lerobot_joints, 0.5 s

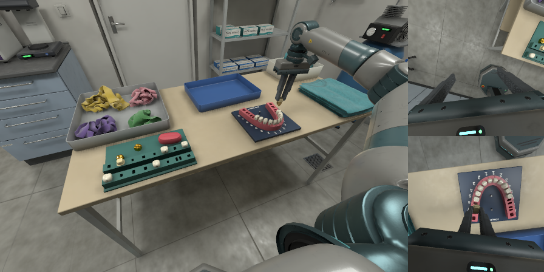R joints 97 73 -88 74 -90 99 -158, 560 -667 118, 0 0 -100, 37 93 0, 19. L joints 117 71 -85 116 112 -113 69, 441 421 264, 0 0 -100, 33 -94 0, 128. Torso joints 629. Base. Head -28 44. Camera 127 -39 518, 64 -33 -69, -46 -89 0
{"right_j1.pos": 97.1, "right_j2.pos": 73.1, "right_j3.pos": -87.6, "right_j4.pos": 74.0, "right_j5.pos": -90.3, "right_j6.pos": 99.5, "right_j7.pos": -157.6, "right_grip.pos": 15, "left_j1.pos": 116.5, "left_j2.pos": 71.5, "left_j3.pos": -84.6, "left_j4.pos": 116.4, "left_j5.pos": 112.5, "left_j6.pos": -113.0, "left_j7.pos": 69.3, "left_grip.pos": 100, "t1.pos": 629.0, "forward.pos": 0.0, "left.pos": 0.0, "turn_left.pos": 0.0, "pan.pos": -27.6, "tilt.pos": 43.8}

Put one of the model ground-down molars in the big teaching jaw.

{"right_j1.pos": 94.7, "right_j2.pos": 73.5, "right_j3.pos": -87.9, "right_j4.pos": 73.9, "right_j5.pos": -90.3, "right_j6.pos": 96.5, "right_j7.pos": -159.0, "right_grip.pos": 0, "left_j1.pos": 116.5, "left_j2.pos": 71.5, "left_j3.pos": -84.6, "left_j4.pos": 116.4, "left_j5.pos": 112.5, "left_j6.pos": -113.0, "left_j7.pos": 69.4, "left_grip.pos": 100, "t1.pos": 629.0, "forward.pos": 0.0, "left.pos": 0.0, "turn_left.pos": 0.0, "pan.pos": -27.5, "tilt.pos": 43.7}
